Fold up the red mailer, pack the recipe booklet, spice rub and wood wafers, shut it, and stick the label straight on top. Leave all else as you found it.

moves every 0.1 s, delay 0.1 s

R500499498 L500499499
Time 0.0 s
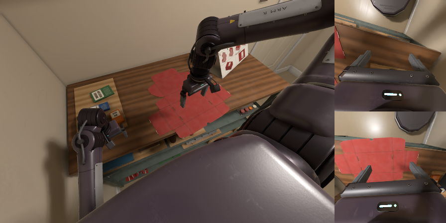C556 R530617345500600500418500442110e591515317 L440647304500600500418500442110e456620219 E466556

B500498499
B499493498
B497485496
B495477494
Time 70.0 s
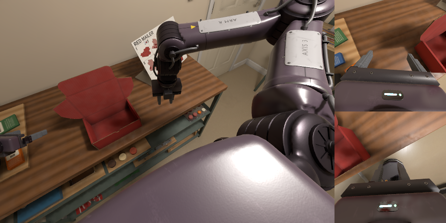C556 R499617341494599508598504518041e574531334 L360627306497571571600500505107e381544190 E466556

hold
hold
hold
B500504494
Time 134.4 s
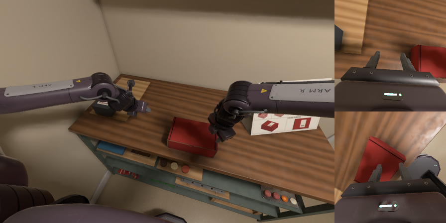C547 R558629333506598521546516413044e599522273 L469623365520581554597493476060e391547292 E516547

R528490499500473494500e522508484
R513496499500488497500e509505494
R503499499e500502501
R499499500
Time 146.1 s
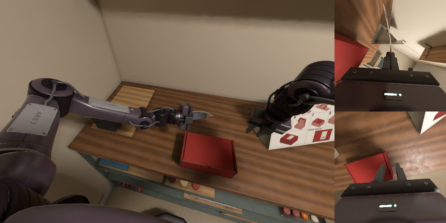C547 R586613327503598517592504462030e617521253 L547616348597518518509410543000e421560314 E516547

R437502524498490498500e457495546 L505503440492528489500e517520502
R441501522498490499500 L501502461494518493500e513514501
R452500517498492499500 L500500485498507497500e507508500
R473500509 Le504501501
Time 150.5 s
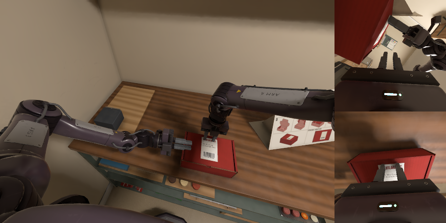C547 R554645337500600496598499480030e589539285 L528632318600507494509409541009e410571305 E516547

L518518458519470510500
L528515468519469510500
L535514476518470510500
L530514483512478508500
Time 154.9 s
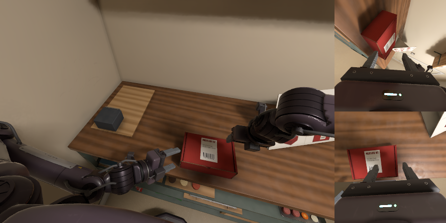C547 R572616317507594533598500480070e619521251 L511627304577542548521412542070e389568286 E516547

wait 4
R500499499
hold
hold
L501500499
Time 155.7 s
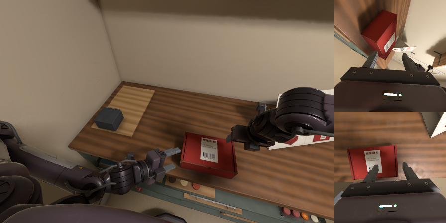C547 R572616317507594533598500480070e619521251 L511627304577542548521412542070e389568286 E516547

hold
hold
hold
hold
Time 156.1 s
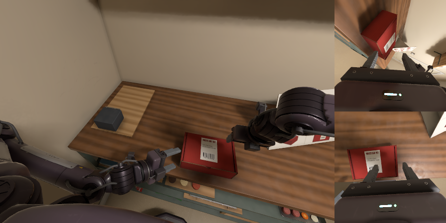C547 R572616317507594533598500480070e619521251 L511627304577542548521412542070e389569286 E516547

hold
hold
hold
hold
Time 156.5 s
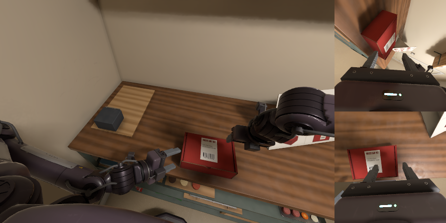C547 R572616317507594533598500480070e619521251 L511627304577542548521412542070e389569286 E516547

hold
hold
hold
hold
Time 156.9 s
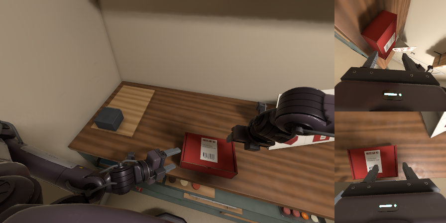C547 R572616317507594533598500480070e619521251 L511627304577542548521412542070e389569286 E516547

done
